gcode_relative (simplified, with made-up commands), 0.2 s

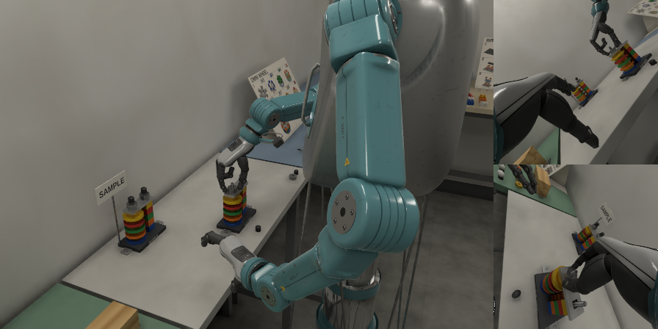R 351 -20 127, 0 0 -100, 77 64 0, 17, tips 16 24 125, 15 67 126, 7 44 70. L 274 250 82, 55 -33 -77, -66 40 -64, 96, tips 15 12 123, 21 -106 124, 4 -106 125. Base. Camera -36 970 710, 30 -85 -44, -94 -33 0

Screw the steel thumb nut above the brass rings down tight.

T1 G91 G1 X-0.8 Y-0.3 Z-1.0 A0.0 B0.0 C0.0 S16.5
T1 M100 (thumb) -11.6 3.1 0.0
T1 M100 (index) 11.2 -2.0 0.0
